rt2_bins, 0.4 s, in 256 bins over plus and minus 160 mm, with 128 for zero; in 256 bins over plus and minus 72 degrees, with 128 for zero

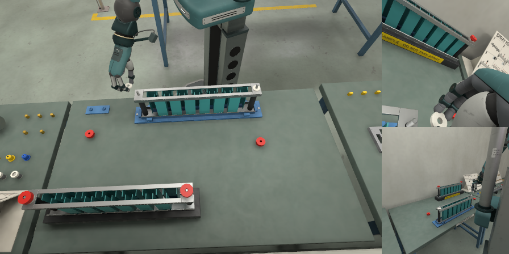R 453 329 190, 0 1 -100, 80 60 0, 18, tips 15 30 124, 24 63 126, 6 64 125. Base. Camera 420 900 773, -16 -48 -86, -93 38 -4

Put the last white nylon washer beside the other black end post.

0 115 136 132 128 127 131 246 128 128 128 128 128 128 128 128 128 128 128 128
